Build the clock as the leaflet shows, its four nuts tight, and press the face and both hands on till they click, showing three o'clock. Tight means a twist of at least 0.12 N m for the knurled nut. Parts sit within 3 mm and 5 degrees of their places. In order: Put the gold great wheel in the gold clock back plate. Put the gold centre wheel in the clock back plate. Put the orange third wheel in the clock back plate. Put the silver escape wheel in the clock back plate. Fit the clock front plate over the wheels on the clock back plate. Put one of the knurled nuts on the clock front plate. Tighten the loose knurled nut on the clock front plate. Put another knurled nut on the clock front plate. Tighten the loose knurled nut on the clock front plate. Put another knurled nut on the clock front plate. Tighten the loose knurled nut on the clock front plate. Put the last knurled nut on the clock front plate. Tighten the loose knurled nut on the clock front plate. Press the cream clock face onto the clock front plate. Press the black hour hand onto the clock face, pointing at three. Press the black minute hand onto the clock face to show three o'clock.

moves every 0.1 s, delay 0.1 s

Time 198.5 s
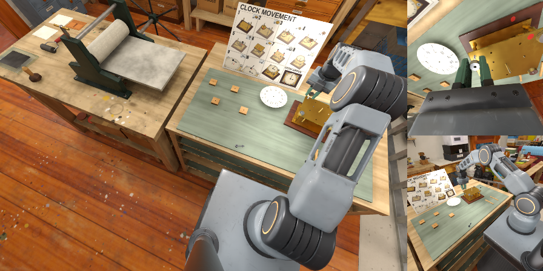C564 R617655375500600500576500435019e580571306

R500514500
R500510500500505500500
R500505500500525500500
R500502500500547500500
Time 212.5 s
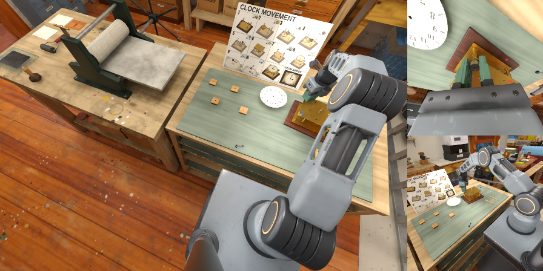C564 R617661375500600500600500504019e581573307

R500500500500534500500
hold
hold
hold
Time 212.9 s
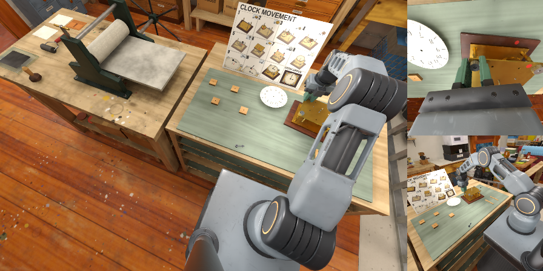C564 R617661375500600500597500474019e581573307

R500500500500497500514
R500500500500491500507
R500500500500471500500
R500500500500451500500
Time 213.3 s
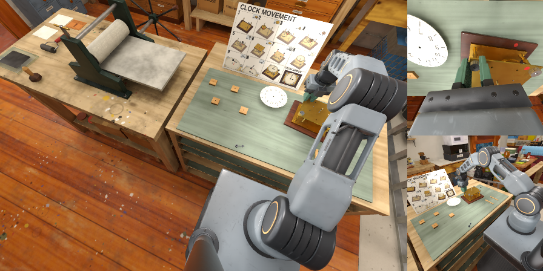C564 R617661375500600500599500486019e581573307

R500500500500443500500
R500500500500442500500
R500500500500441500500
R500500500499441500500
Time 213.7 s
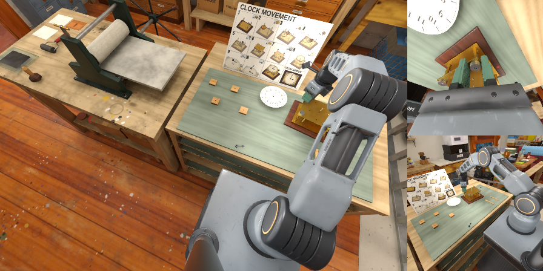C564 R617661375500600501567499574026e581573307

R500500500499442500500
R500500500500441501500
R500500500500441501500
R500500500500442500500
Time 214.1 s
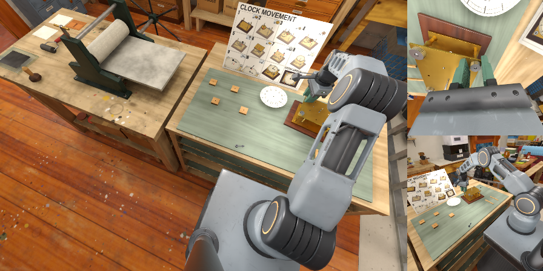C564 R617661375500600500483500599026e581574307

R500500500500442500500
R500500500500441500500
R500500500500441500500
R500500500500441500500
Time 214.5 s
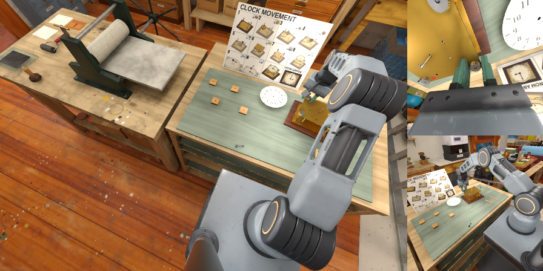C564 R617661375500600500413500549026e581574307

R500500500500441500500
R500500500500442500500
R500500500500442500500
R500500500500441500500
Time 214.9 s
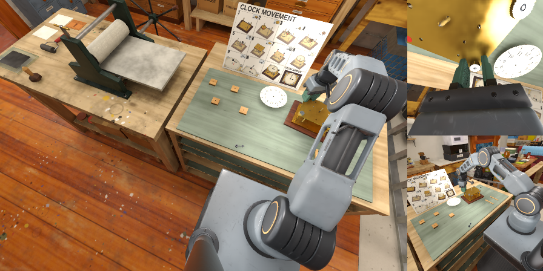C564 R617661375500600500408500462026e581574307

R500500500500441500500
R500500500500441500500
R500500500500442500500
R500500500500442500500
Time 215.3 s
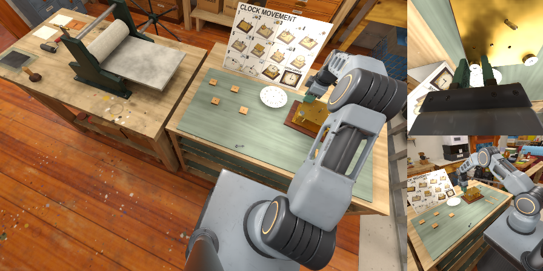C564 R617661375500600500472500404026e581574307

R500500500500441500500
R500500500500446500474
R500500500500469500500
R500500500500497500500
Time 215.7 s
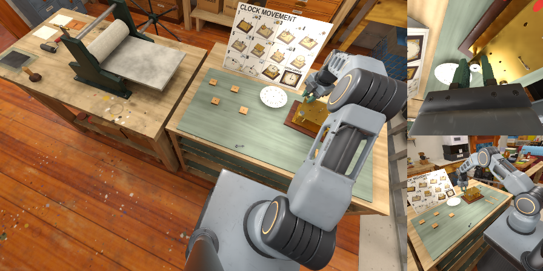C564 R617661375500600500542500409026e581574307

R500500500500527500500
R500500500500549500500
R500500500500557500500
R500500499500559499500
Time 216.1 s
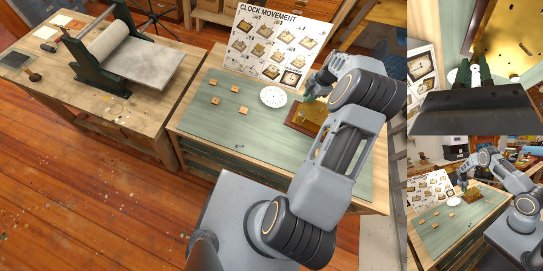C564 R617661375500600500483500402019e581574307

R500500499500559499500
R500500499500559500500
R500500499500559500500
R500500499500558500500
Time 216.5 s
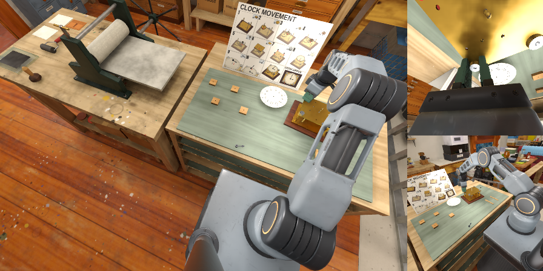C564 R617661375500600500412500453019e581574307

R500500499500558500500
R500500499500559500500
R500500499500559500500
R500500499500559500500
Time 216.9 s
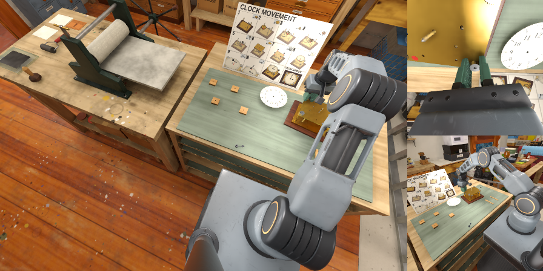C564 R617661375500600500408500539019e581574307

R499500499500559500500
R499500499500559500500
R499500499500558500500
R499500499500558500500
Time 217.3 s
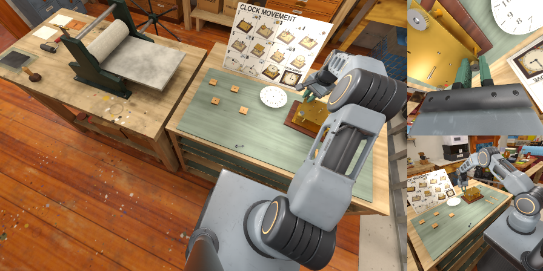C564 R617661375500600500473500596019e581574307

R499500499500559500500
R499500499500559500500
R499500500500559500500
R499500500500559500500
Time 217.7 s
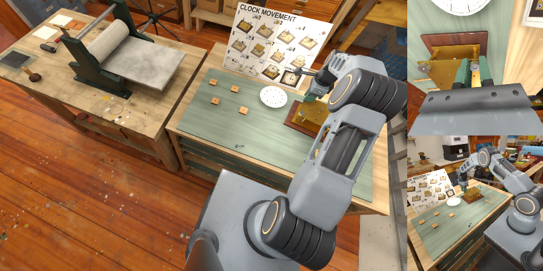C564 R617661375500600500559500581019e581574307

R500500500500559500500
R500500500500558500500
R500500500500558499500
R500500500500555499500
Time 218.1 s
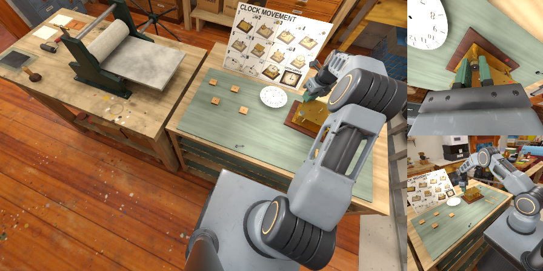C564 R617661375500600500600500505019e581574307

R500500500500534500500
R500500500500512500500
hold
hold
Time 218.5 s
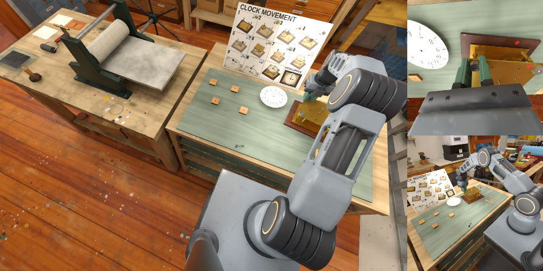C564 R617661375500600500597500474019e581574307

R500500500500497500514
R500500500500490500507
R500500500500471500500
R500500500500451500500
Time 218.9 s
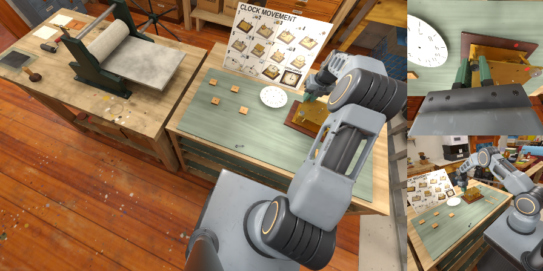C564 R617661375500600500600500495019e581574307

R500500500500443500500
R500500500500442500500
R500500500500441500500
R500500500500441500500
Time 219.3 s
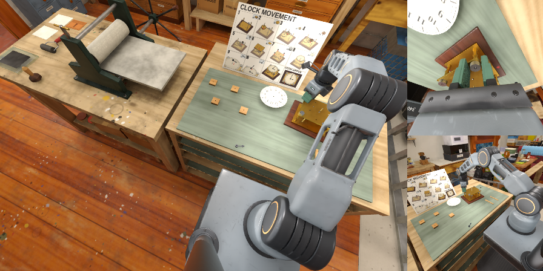C564 R617661375500600500567499574026e581574307

R500500500500441500500
R500500500500441501500
R500500500499442501500
R500500500500442500500
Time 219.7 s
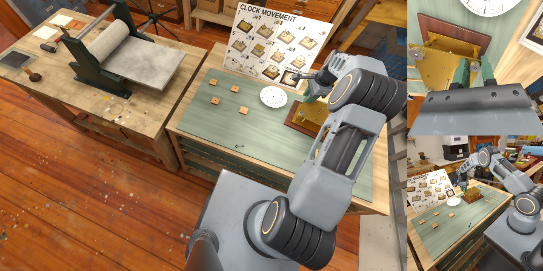C564 R617661375499600500484500599026e581574307

R500500500500441500500
R500500500500441500500
R500500500500441500500
R500500500500441500500
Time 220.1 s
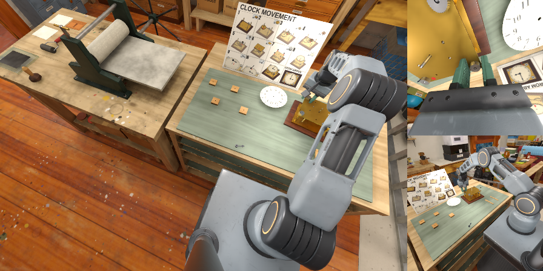C564 R617661375500600500412500548026e581574307

R500501500500442500500
R500500500500442500500
R500500500500441500500
R500500500500441500500
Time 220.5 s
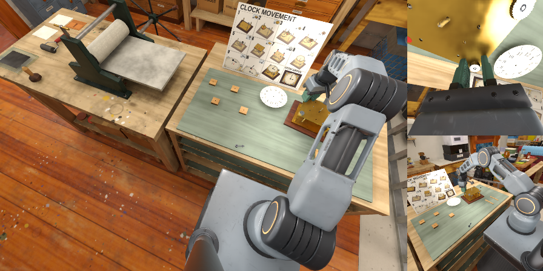C564 R617661375500600500408500462026e581574307

R500500500500441500500
R500500500500441500500
R500500500500441500500
R500500500500442500500
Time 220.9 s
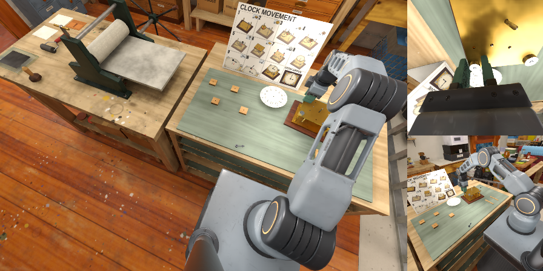C564 R617661375500600500473500404026e581574307

R500500500500442500500
R500500500500446500475
R500500500500469500500
R500500500500497500500
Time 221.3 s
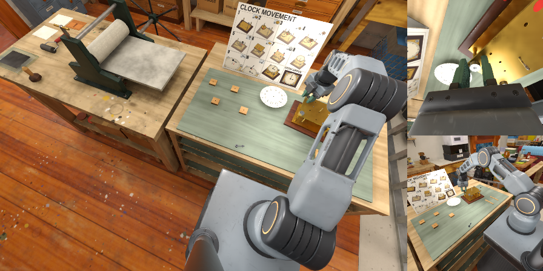C564 R617661375500600500542500409026e581574307

R500500500500527500500
R500500500500549500500
R500500500500557500500
R500500500500558500500
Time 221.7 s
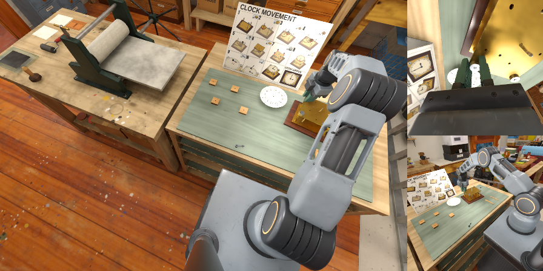C564 R617661375500600500483500402019e581574307

R500500499500559500500
R500500499500559500500
R500500499500559500500
R500500499500559500500
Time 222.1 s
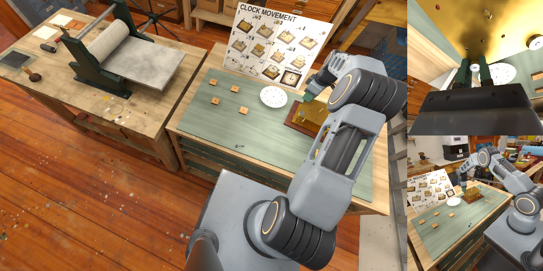C564 R617661375500600500412500452019e581574307

R500500499500559500500
R500500499500559500500
R500500499500559500500
R500501499500559500500
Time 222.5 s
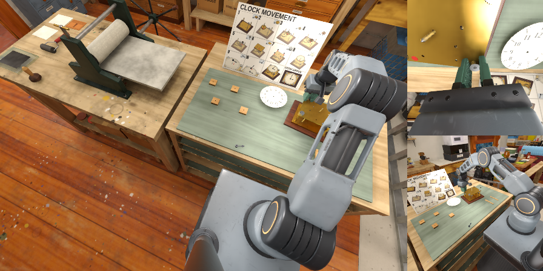C564 R617661375500600500408500540018e581574307

R500501499500558500500
R499501499500558500500
R499501499500559500500
R499501499500559500500
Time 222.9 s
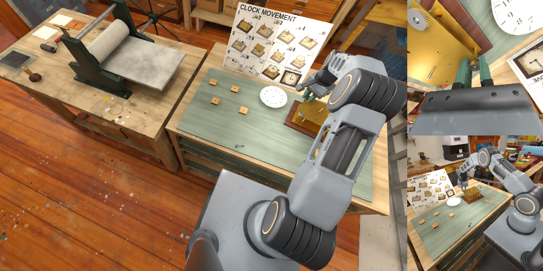C564 R617661375500600500473500596018e581574307

R499501499500559500500
R499501500500559500500
R499501500500559500500
R499501500500559500500
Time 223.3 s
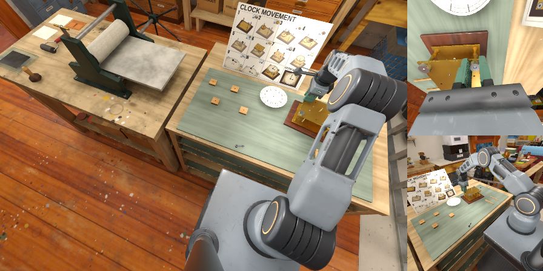C564 R617661375500600500559500581018e581574307

R500501500501559500500
R500501500501559500500
R500501500500560500500
R499501501500556500500
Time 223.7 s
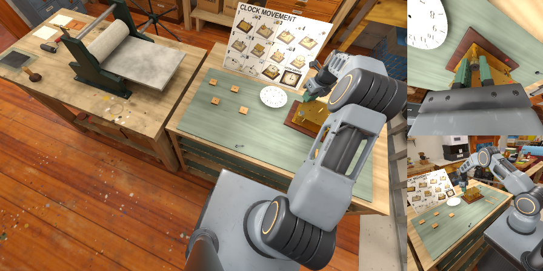C564 R617661375500600500600500504019e581574307

R500501501500534500500
R500501500500512500500
hold
hold
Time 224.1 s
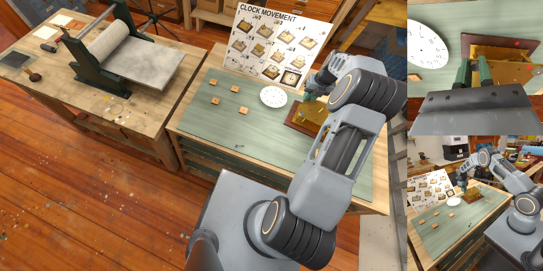C564 R617661375500600500597500475018e581574307

R500501500500501500514
R500501500500501500509
hold
hold
hold
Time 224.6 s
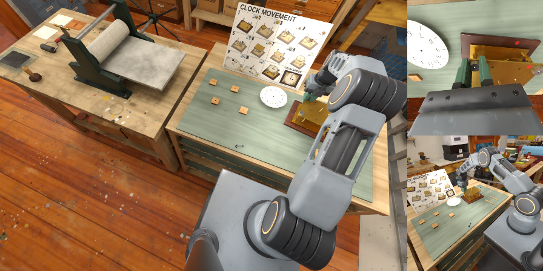C564 R617661375500600500597500474027e581574307

hold
R500499500
R500492500
R500482498499498499507
R499474491495490495500
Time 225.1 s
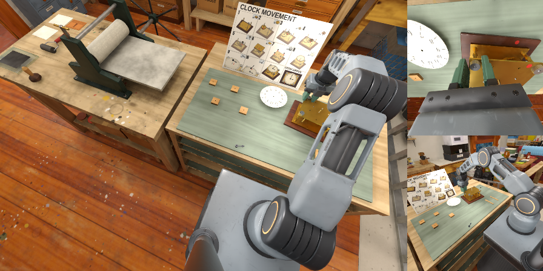C564 R617659374500600500597500474027e581572306

R499472483489480491500
R501482476482469486500
R503494472477461483500
R504499475474457484500
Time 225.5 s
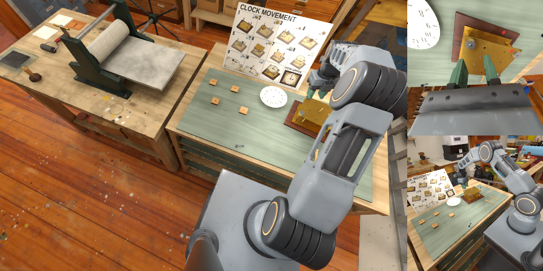C564 R617650366520597483598482512034e574565304

R505500479473457485500
R505499485472457485500
R503498491472457486500
R501498497471458487500
